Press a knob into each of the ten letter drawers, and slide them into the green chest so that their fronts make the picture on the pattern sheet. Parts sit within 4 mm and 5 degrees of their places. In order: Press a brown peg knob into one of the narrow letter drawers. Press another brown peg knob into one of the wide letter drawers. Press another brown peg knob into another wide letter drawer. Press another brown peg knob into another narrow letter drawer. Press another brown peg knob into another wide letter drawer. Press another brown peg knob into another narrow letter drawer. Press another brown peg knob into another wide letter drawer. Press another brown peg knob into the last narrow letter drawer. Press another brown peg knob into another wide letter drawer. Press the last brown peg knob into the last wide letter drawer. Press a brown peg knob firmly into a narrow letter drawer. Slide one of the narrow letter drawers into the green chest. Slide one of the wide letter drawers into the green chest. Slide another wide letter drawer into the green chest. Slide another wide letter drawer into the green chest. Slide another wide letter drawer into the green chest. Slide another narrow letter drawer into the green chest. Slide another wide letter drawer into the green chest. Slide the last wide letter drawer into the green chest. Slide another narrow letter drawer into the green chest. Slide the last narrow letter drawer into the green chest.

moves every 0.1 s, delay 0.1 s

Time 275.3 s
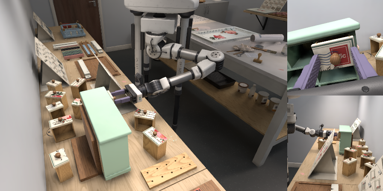C533 R465628443410498457457500590056e601605498

R492501496
R491500495
R491500495
R493500496
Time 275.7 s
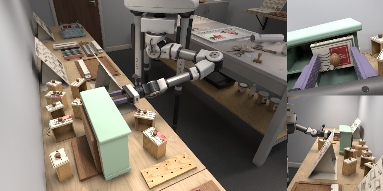C533 R462629442410498457457500590056e598604494

R494500497
R496500498
R497500498
hold
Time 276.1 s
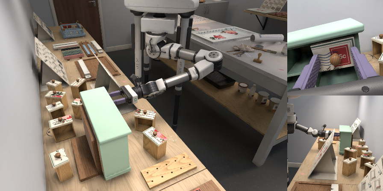C533 R460629441410498457457500590056e596603491

hold
R501500500
R505500501
R513500505e510503515
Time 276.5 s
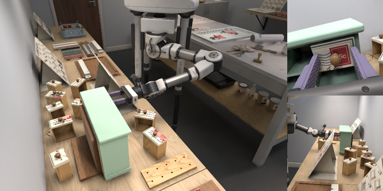C533 R460629441410498457457500590056e596603491

R520499507500501499504
R521499506499504496500
R519498503498506492508e516549537
R520500497498507488500e507574538
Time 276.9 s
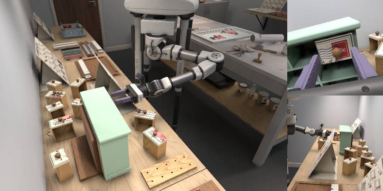C533 R467628443408501460460503592059e602608500

R522498494497509486504e498567528
R526500491497510484500
R525498495497512484503
R525497495497512484500
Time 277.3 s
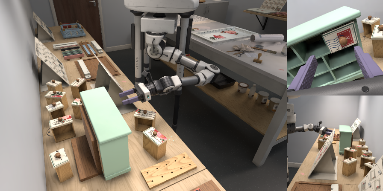C533 R476628441406516470472512595068e603631511

R524497494497512484500
R522499491497512484500
R519500488497511484500
R517502486496511484500
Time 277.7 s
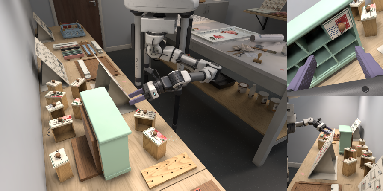C533 R487627438409538486494522597071e603626508

R514503485496511484504
R513505485497511484500
R513506485497511484500
R514506484497511484500
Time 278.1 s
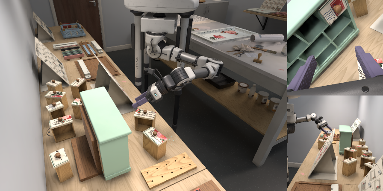C533 R493629432418558498515526595073e601615499

R514506482496511484497
R514505482496511484500
R514505483496511483500
R514505483497511483500
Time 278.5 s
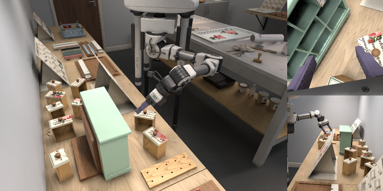C533 R498631424433574506536525590072e595605490

R514505482497511484500
R514505482497511484500
R515505481496511484500
R515505482496511484500
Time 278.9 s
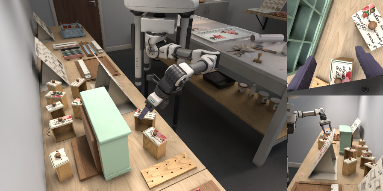C533 R504633417454588511555518581072e587596482

R514507483496510484500
R512509485497509486500
R511513486497509487500
R510517488497508489500
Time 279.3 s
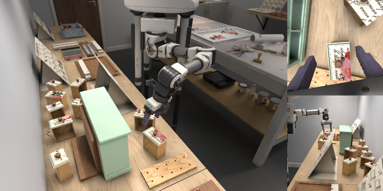C533 R510636410474596512569509572072e579590476

R508520488498506491500
R507519490498505493500
R504516492498504494500
R502512495499502496500
